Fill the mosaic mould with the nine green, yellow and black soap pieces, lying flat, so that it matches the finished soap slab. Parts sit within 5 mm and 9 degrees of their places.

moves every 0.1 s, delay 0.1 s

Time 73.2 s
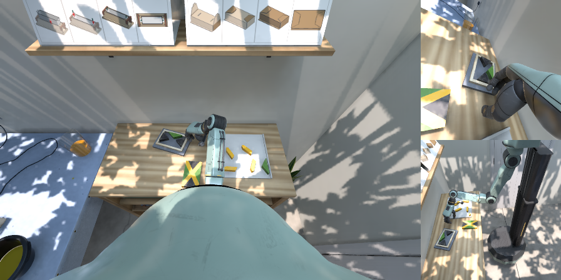C555 R485700382500600499423501564040t520528648i531587650m508586649r487548577e504662283 E500556

R525500484499515500500r500500502
R525500483500515500500i500499500
R525502483500515499500
R525503482500516499500m500500499
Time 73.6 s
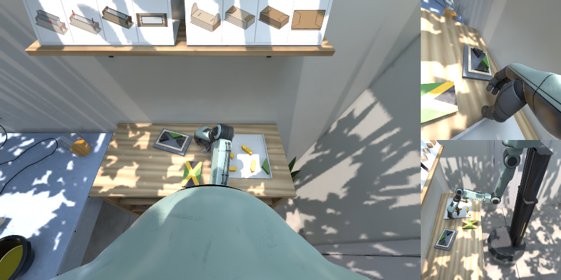C555 R495701374500600499441501580041t519526648i531586650m508587650r487549579e505665271 E500556

R525504481500516500500
R526504481500515500500
R527504481499515499500
R527505481499515499500
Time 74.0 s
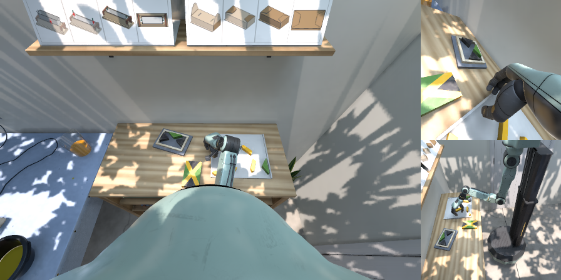C555 R507702365499600499462501592041t519526648i531586650m508587649r487549579e504667259 E500556

R526505482500515499500
R526505482500515499500
R526504482499515500500
R526504482499515500500
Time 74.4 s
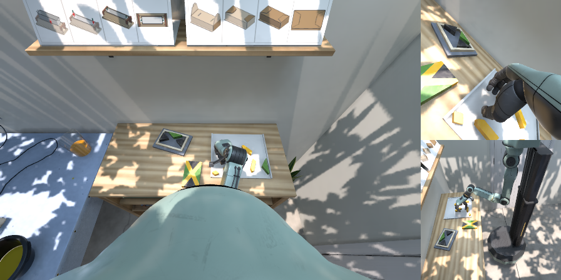C555 R519704357499600499484501599041t519526648i531586650m508587649r487549579e502668250 E500556

R524507483500515499500
R521508485500513499500
R516509489500510499500
R511510492500507499500
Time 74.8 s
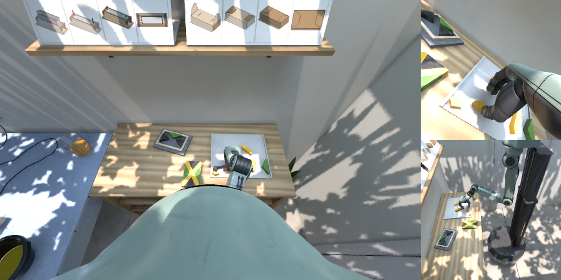C555 R528707351499600499504501600041t519526648i531586650m508587649r487549579e500668243 E500556

R506509495499504499500
R504506497499503500500
R502503499500502500500
hold
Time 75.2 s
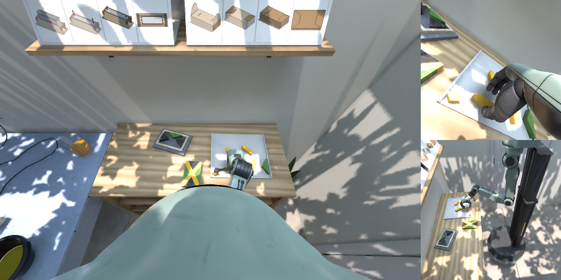C555 R530710349499600499509501600041t519526648i531586650m508587649r487549579e499668241 E500556

hold
R500502500
R500504500
R501505499
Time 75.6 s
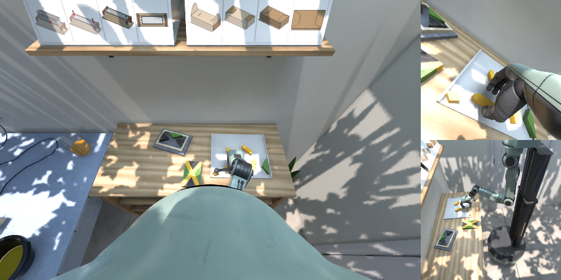C555 R530711349499600499509501600041t519526648i531586650m508587649r487549579e499668241 E500556

R501506499
R500506500
R500506500
R500506500
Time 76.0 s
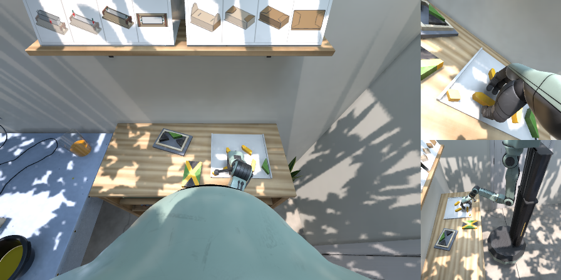C555 R530714349499600499509501600041t519526648i531586650m508587649r487549579e499668241 E500556

R500505500
R499503500
R499502500
R500501500
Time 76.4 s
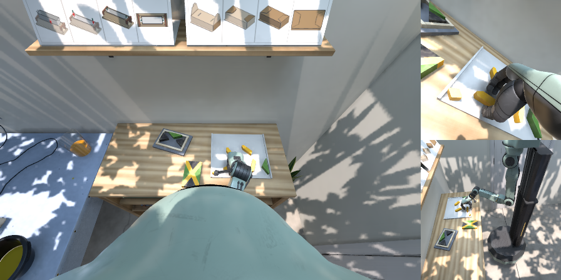C555 R530715349499600499509501600041t519526648i531586650m508587649r487549579e499668241 E500556

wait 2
Ri500499500m500499500
Rt500504500i500495500m500496500
hold
Ri500495500m500496500
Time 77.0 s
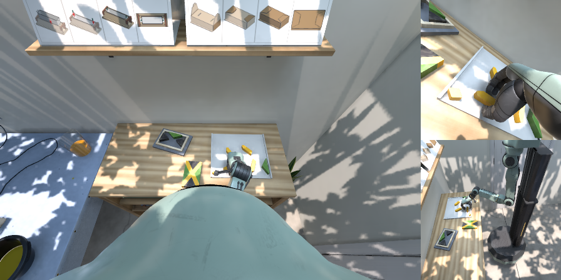C555 R530716349499600499509501600035t519528648i531582650m508584649r487549579e499668241 E500556

Rt500503500i500495500m500496500
Ri500495500m500496500
Rt500503500i500495500m500496500
Rt500503500i500495500m500496500
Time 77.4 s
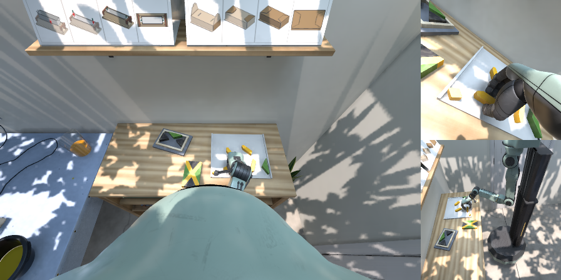C555 R530715349499600499509501600027t520531648i531577650m508579649r487549579e499668241 E500556

Rt500503500i500495500m500496500
Rt500503500i500495500m500496500
Rt500503500i500495500m500496500
Rt500504500i500495500m500496500
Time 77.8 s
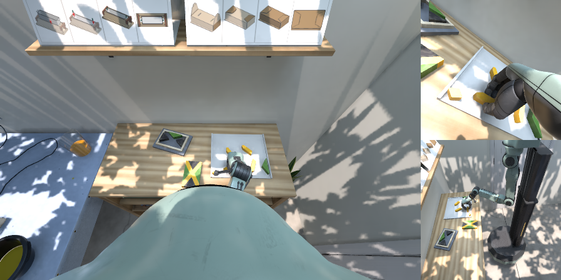C555 R530715349499600499509501600020t520534648i531572650m508574649r487549579e499668241 E500556

Rt500499500i500500499m500496500
Ri500501499m500496500
Rt500504499i499497499m500500499
Rt500508499i499495500m500500499r500500497
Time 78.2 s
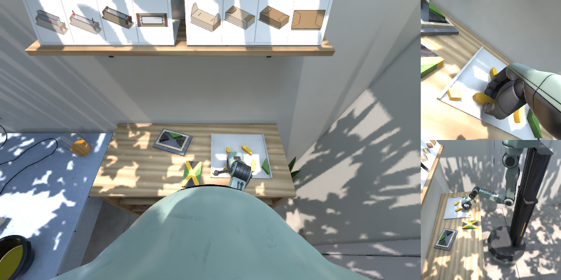C555 R530715349499600499509501600019t520533649i531571650m508571650r487549579e499668241 E500556

Rr500500496
hold
Rt501505499m500498500r500500497
Rr500500497
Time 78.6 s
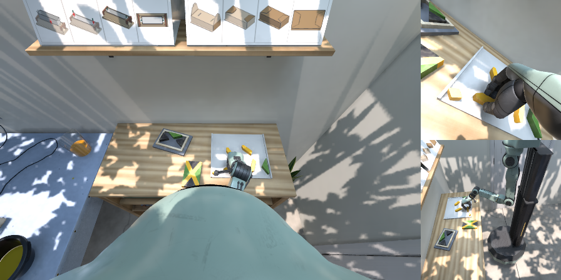C555 R530715349499600499509501600017t519535649i531570651m508573649r487549575e499668241 E500556

Rr500500497
hold
Rt501506499r500501498
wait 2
R500500500
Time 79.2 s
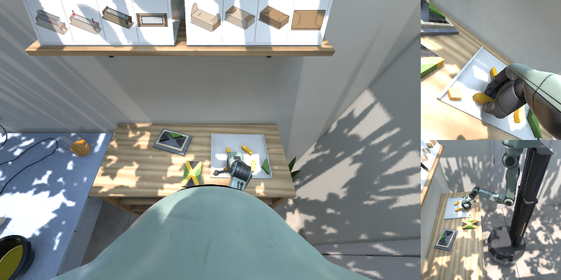C555 R530715349499600499509501600017t519535649i531570651m509572650r487550571e499668241 E500556

R500498500
R500496500
R500494500
R500494500
R500494501
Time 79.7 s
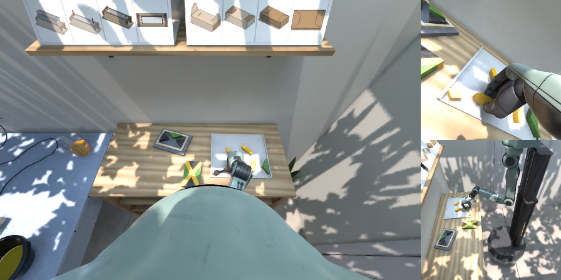C555 R530714349499600499509501600017t519535649i531570651m509572650r487550571e499668241 E500556

R500496501
R500497500
hold
hold
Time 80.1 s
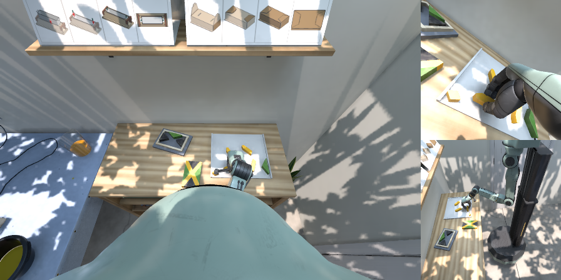C555 R530712349499600499509501600017t519535649i531570651m509572650r487550571e499668241 E500556

hold
R498496501500501500500
R496491503500502500500
R493485504500503500500
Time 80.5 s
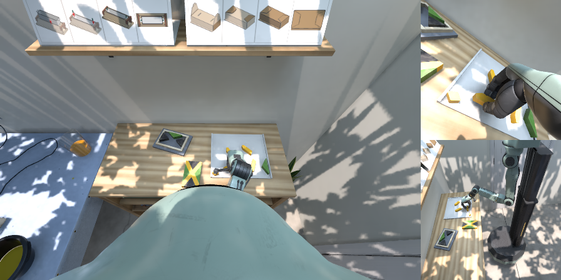C555 R529710349499600499511501599017t519535649i531570651m509572650r487550571e499668241 E500556

R489482506500504500500
R480486511500506500500
R472493515500508500500
R467497518500509500500
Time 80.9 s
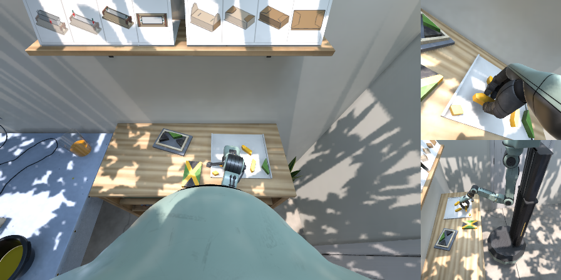C555 R521704354499600499520501598017t519535649i531570651m509572650r487550571e500668243 E500556

R465498519500509500500
R465498519500510500500
R465498518500510501500
R465498518500509501500
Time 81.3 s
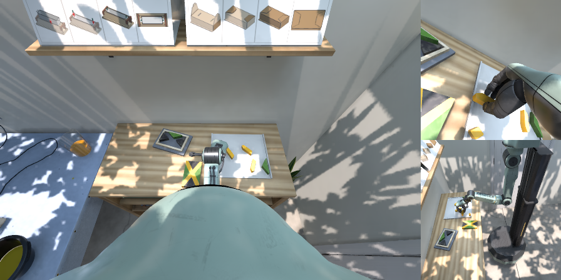C555 R505704362499600499535502594017t519535649i531570651m509572650r487550571e501668250 E500556

R465498519500509500500
R465498519500510500500
R465498519500510501500
R465498519500510501500
